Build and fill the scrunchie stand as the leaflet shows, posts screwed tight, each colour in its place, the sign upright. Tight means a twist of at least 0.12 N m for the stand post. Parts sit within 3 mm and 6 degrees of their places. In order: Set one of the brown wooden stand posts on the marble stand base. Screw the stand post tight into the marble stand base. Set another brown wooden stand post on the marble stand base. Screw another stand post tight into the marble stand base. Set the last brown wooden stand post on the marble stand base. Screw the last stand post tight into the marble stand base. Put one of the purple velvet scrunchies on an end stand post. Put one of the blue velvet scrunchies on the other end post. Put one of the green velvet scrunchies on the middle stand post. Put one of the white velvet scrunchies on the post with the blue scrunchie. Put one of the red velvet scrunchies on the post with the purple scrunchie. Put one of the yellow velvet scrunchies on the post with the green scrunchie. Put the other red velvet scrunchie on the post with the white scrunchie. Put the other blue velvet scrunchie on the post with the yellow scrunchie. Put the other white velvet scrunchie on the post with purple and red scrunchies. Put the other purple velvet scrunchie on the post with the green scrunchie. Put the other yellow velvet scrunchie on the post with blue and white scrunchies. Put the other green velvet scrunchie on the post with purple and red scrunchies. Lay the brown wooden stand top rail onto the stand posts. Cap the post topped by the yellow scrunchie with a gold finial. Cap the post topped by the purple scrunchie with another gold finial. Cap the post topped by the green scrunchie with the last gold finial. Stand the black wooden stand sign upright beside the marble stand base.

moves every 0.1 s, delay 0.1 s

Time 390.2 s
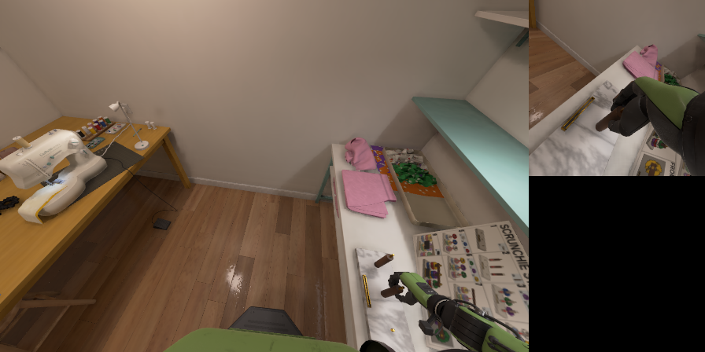C548 R613679277499600501503499600015t516532624i524563625m505561624r490541563e621576205 E505548

R499499501499505500500t502523491i498488496m500489495r500500497
R499499501499510500500t501519493i498491497m501492497
R499499501498515500500t501515495i498493498m501494498r500500497
R500499501498518500500t501513496i499495498m501495498
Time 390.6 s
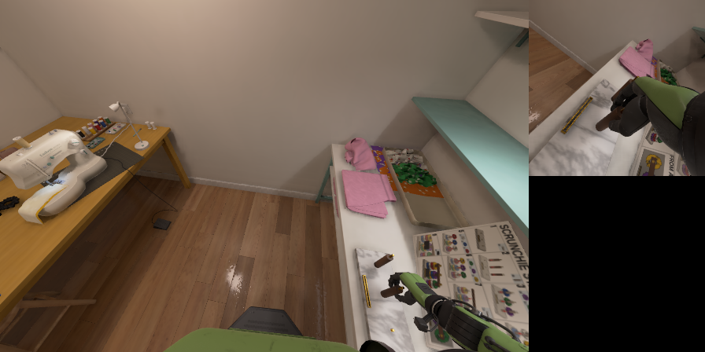C548 R613679277499600500517500598016t514531624i524563625m506562625r490541560e619577204 E505548

R500499501499518500500t502510497i499496499m500496498r500501497
R500499500500518500500t502509498i499496499m500497499r500501497
R500499500501519500500t502509498
R500499500501519500500t502510497m500496499r500501498
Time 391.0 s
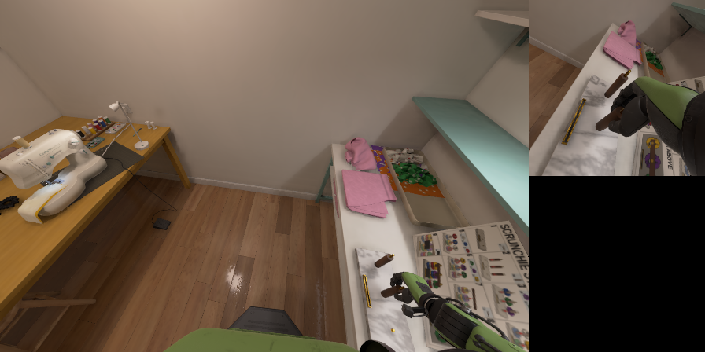C548 R613678277499600500543501590017t515530624i524563625m506562625r490542557e617581201 E505548

R499499500501519499500
R499499500500518499500t502510497
R499499499501518500500m500497499r500501500
R499499499501519500500
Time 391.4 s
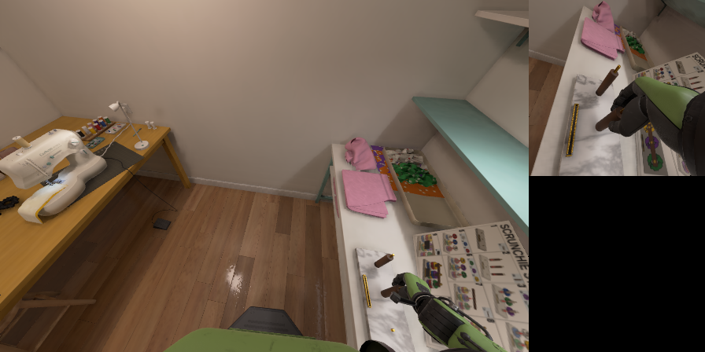C548 R613678277499600501566500575017t515530624i524563625m506562625r490543556e612589198 E505548

R499499500500519499500t502511497i499495499m500496498
R499499500500518499500
R500499500500518500500t502512497i499494498m500495498
R500500500500519500500
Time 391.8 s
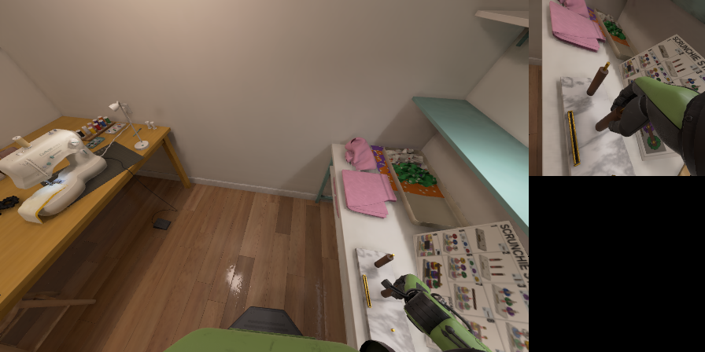C548 R613678277500600501584499554017t515530624i523563625m506562625r490543556e606598197 E505548

R500500500500519500500
R500499500500519500500
R500499500500519500500
R500500500499518500500
